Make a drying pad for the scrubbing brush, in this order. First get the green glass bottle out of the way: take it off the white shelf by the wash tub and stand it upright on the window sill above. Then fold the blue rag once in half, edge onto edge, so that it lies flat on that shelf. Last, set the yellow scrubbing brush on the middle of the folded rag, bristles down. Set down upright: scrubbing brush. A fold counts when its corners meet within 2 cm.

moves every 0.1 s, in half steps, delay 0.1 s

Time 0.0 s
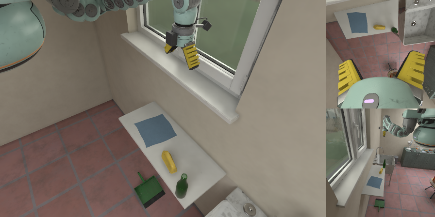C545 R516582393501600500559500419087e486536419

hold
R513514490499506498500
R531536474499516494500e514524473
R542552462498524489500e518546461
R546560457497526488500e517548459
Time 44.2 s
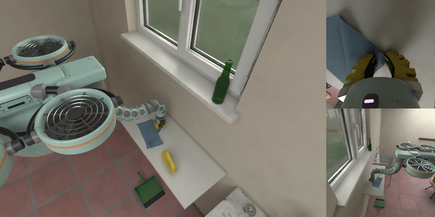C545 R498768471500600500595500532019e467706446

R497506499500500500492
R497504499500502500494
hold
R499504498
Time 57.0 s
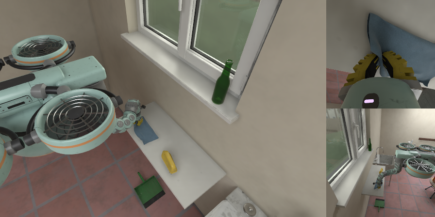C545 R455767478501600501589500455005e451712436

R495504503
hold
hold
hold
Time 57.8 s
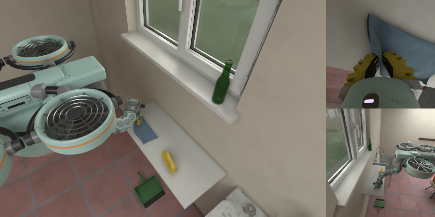C545 R455764478501600501589500454006e451710436

R555480471e525480475
R562492464e521490473
R557496470
R534498483
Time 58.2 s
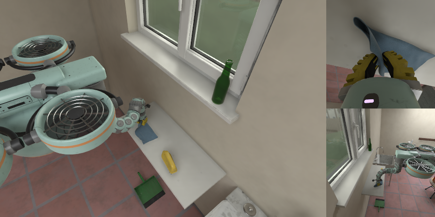C545 R467759471501600501589500455011e458705431

R513500494
R502500499
hold
hold
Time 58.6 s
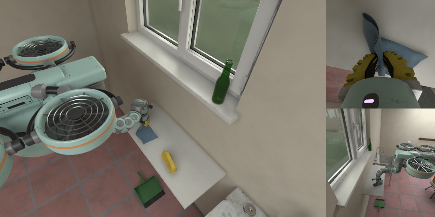C545 R469759471501600502589500455011e458704430

hold
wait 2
R484498508503500498500
R465498515507500496500
R458504519
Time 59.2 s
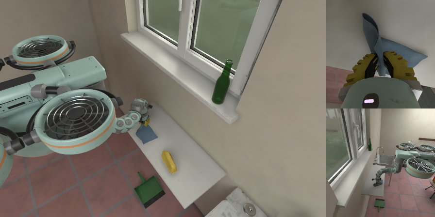C545 R467759472502600503589500454011e457705430

R461510517
R467514516
R471516511
R476516510
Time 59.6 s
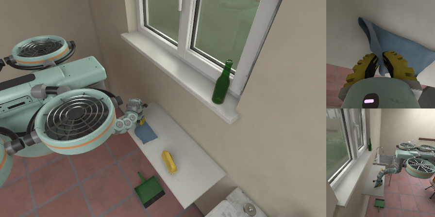C545 R459761475503600504589500454011e453708432

R482514509
R490508506
hold
hold
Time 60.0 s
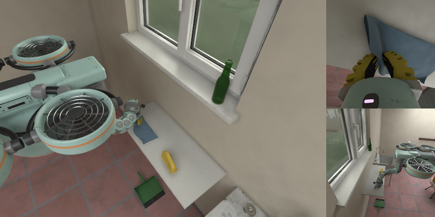C545 R455764477503600504589500454011e452709433

hold
R498500501500500500540
R497500502500500500540
R492500502500500500540
R490500504500500500540
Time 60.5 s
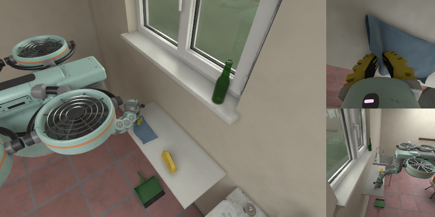C545 R455764477503600504589500454013e452709434

R489500505500500500538
R491500505
R491500505
R490500506
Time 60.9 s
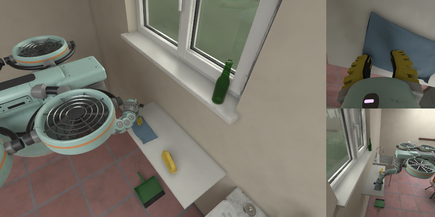C545 R452764478503600504589500454053e451710435

R489500505
R489500505
R492500502
R495500503
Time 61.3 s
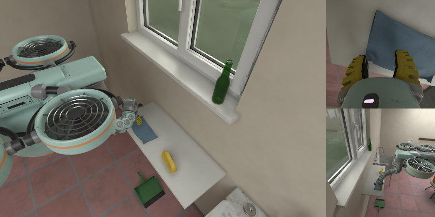C545 R450764479503600504589500454058e450710435

hold
hold
hold
R495504503500492500477
R489506505498486501500
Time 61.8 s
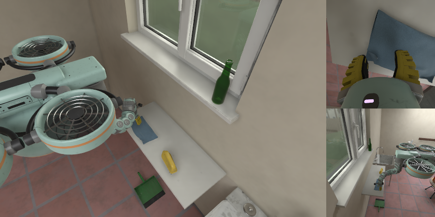C545 R450764479503600504589500454058e450710436

R485506507497484502500
R486506508497482502500
R490506506497484502500
R492506502498490501500
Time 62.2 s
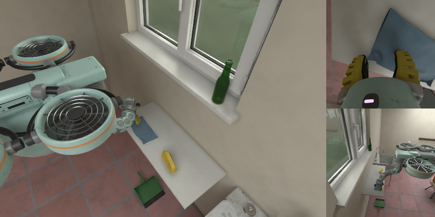C545 R447765480501600503594500465055e449711438

hold
R498500501500498500500
hold
hold
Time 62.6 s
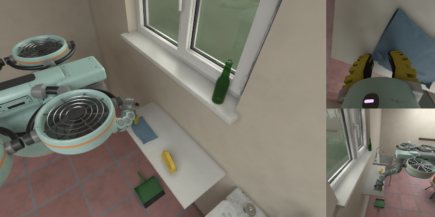C545 R446766481500600502595500470036e449711439

R494500501
R490500504
R489500505
R490500504
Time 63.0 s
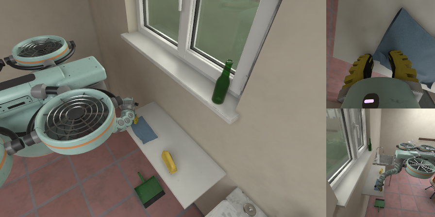C545 R444766482500600502595500470036e448711440

R490498504e503492505
R490496504e505490509
R490494504e504490507
R486494504e501492506
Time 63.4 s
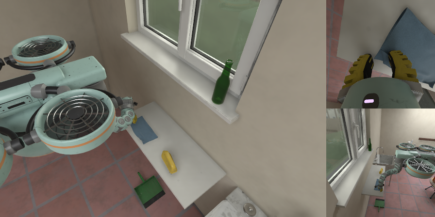C545 R442765482500600502595500470036e449710441

R484496505
R484498505
R483500503
R483500506e497496511
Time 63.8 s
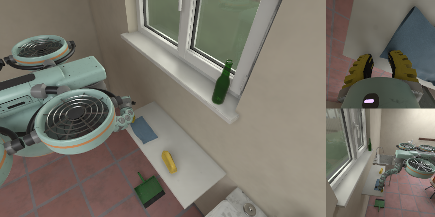C545 R439764483500600502595500470036e448710442

R483504506e500494512
R486506504e499496510
R489508502
R490508504
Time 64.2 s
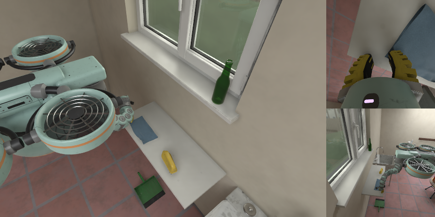C545 R435765484500600502595500470036e447709444

R492510502
R494508501
R496504500
R498502501
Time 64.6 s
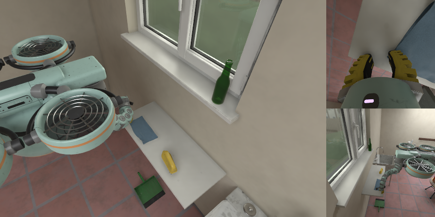C545 R434767485500600502595500470036e446710445

hold
R500496500
R500474500
R504452500
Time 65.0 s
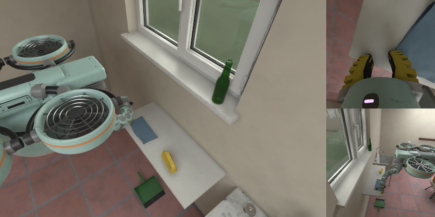C545 R434766485500600502595500470036e446710445

R525456491
R549472484498500501473
R566488478
R572496476
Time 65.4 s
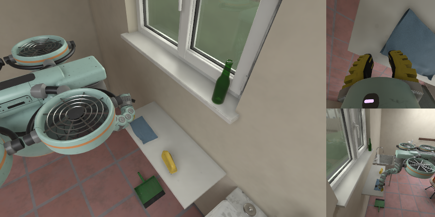C545 R443758482500600502596501470036e452705441

R568500477e521498473
R558498480
R535500488
hold
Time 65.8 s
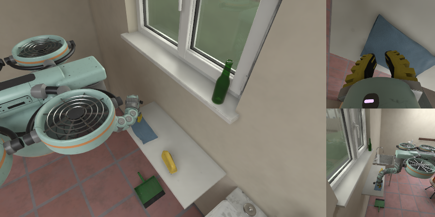C545 R455758478500600502596501471014e456704436

hold
hold
hold
hold
R474504511500492500500
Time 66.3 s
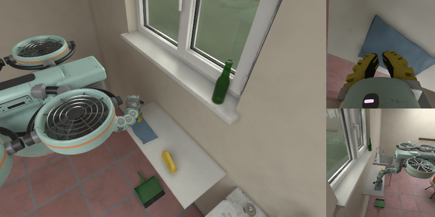C545 R455758478500600501596500470011e456704436

R453510522500484500500
R456524520500486500500
R471536511
R475534506500498500500
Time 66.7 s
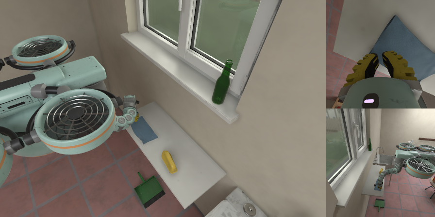C545 R447763481500600501598500478011e451708440

R472522508
R472512508
R474510507
R485512502
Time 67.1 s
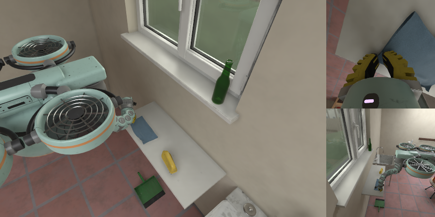C545 R441767483500600501598500479011e449710442

R496514500
hold
R499504498500500500497
hold
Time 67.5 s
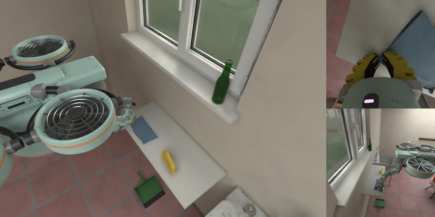C545 R440768483501600501598500479010e448711442

R497504499
hold
hold
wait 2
R499504498501500502496
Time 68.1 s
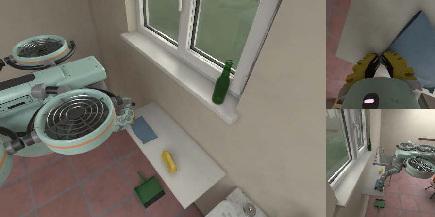C545 R440768483501600501598499479008e447711442

R499504498501500502497
hold
hold
R497504499500500500507
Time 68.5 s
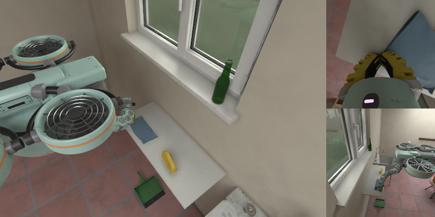C545 R440768483501600502598500479003e448711442

hold
R501504497
R501500497498500501506
R501474497
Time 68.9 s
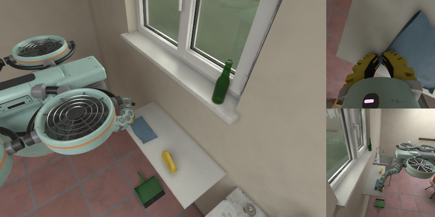C545 R440768483501600501598499479017e447711442

R501448497e518466498
R509448492501490502500
R518464484500478500500
R521480477498470501500
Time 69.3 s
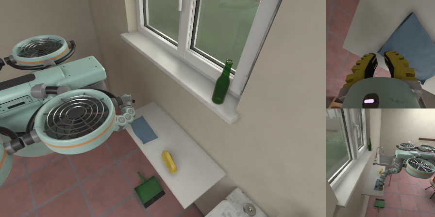C545 R442758481501600502599500487018e451705440

R525492475498466501500
R526500474498464501500e508498471
R526502474498464501500e501506471
R526500474501464502500e501506471
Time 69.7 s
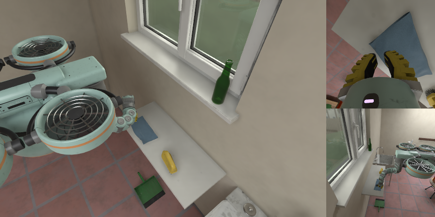C545 R447757476500600501599500510018e453703436

R528500473500462500500e503502470
R526502474500462500500e503502475
R526502474500464500500e501502476
R526500474500464500500e504496476
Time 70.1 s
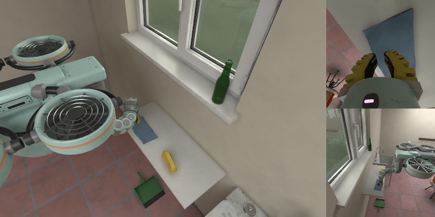C545 R454758470499600502592500540018e454704428

R526500474500464500500e505496478
R526500474500464500500e504498479
R526502474500462500500e501502478
R526502474500462500500e500504481
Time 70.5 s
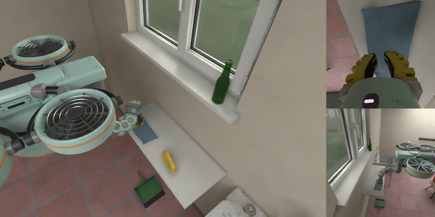C545 R459758465499600501579500561018e454703424

R526502474500464500500e500504481
R526500474500464500500e501502483
R526500474498464501500e499502484
R526502474498464501500e501502486
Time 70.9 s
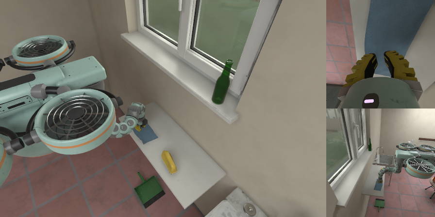C545 R466758459499600501556500583018e454704419

R526502474500462500500e504496483
R527502472500462500500e503498482
R526500474500464500500e502500485
R521502477500470500500e504498488
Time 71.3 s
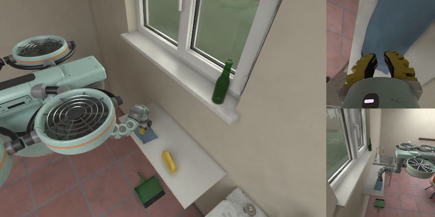C545 R472758453498600501532500595018e455704416

R516502483500476500500e502500492
R508500490e501502497
R503500498500496500500e500502500
R500500500
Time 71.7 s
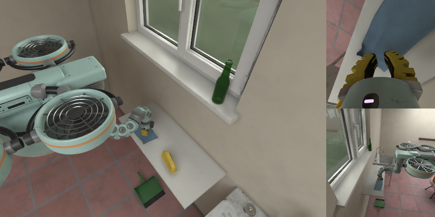C545 R474758451498600501521500598018e456704414

hold
R500504500500502500491
R502520496500510500500
R502536492500518500500
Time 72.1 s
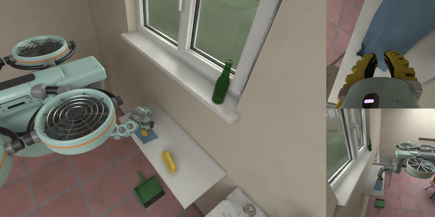C545 R474760451498600501523500597018e455705415

R502536485500518500500
R499526479500514500500
R492514472e479508478
R487504463e472506470
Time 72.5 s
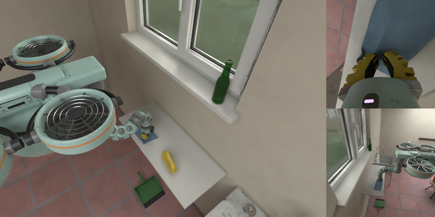C545 R474766446498600500533500594011e452708412

R485502460e471504468
R483502461e470504471
R485504465e471506476
R489506471e477504481
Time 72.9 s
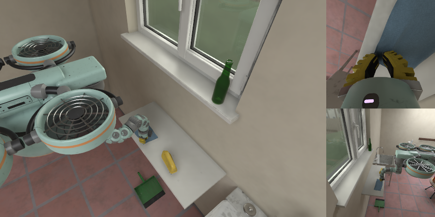C545 R470767438498600501533500594011e446709406

R496510482e486504490
R500512493
R500508500500500500497
R499506498500500500506
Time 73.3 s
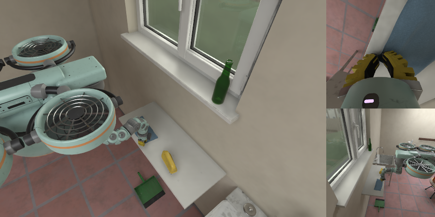C545 R470768436498600501533500594010e444710404

hold
R499504498
hold
hold
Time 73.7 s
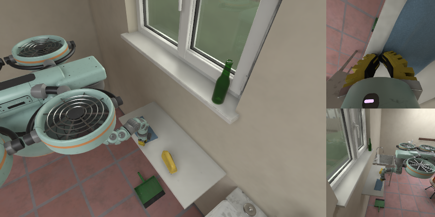C545 R470768436499600501533499594009e444710404

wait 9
R497500499498502501514
R497482499498502501506
R498460501
R503448501
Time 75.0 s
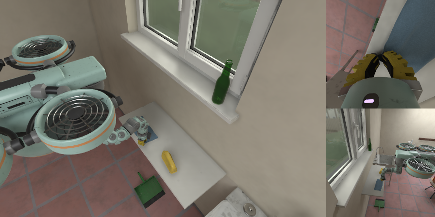C545 R470765436498600501534500594011e444709404

R502452499e512474493
R499470498
hold
hold
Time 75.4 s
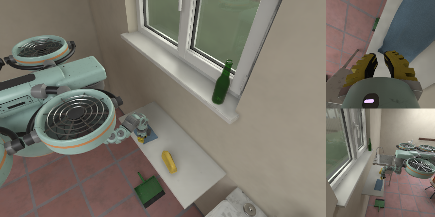C545 R470757435498600501534500594018e445704403

hold
hold
hold
R508482498503506498532
R514466492508514498500
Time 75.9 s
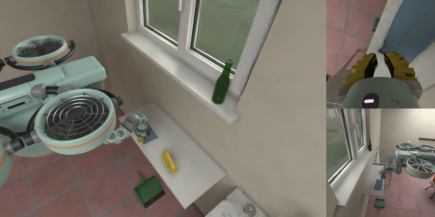C545 R470757435498600501534500594018e446704403

R526466484513522494500e499482475
R536474475514528492500
R546482464514532492500
R552486459513532490500
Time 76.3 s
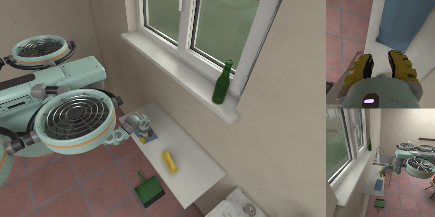C545 R477750431504599510550490586040e445701398

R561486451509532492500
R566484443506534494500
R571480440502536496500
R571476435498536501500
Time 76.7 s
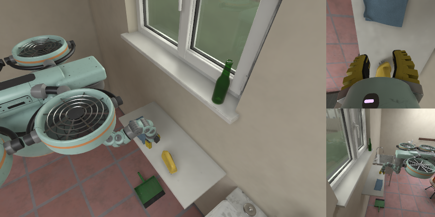C545 R490746420512598514569482570051e447700393

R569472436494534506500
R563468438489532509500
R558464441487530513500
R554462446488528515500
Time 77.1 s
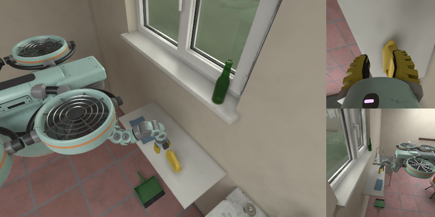C545 R505740406509599507585489551051e459695392

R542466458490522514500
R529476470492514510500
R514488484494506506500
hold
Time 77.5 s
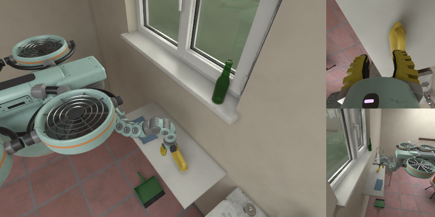C545 R513734397501600501592499538051e472688397

hold
hold
R529498505
R558500511500500500491
